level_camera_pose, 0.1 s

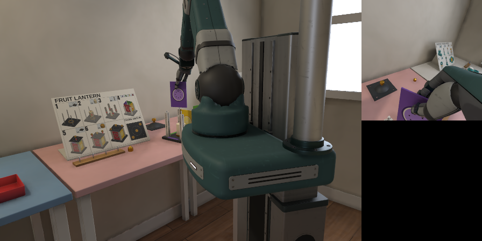R -23 153 1335, -42 86 28, 41 -9 91, 0, tips 15 39 125, 21 53 126, 4 52 126. Base. Camera 437, -1 24 97, 100 4 0
R494538584458586528541491591000t500500500i500500500m500500500 B500500500

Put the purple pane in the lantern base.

R495538584t500508498i499494498m501497499 B549499466
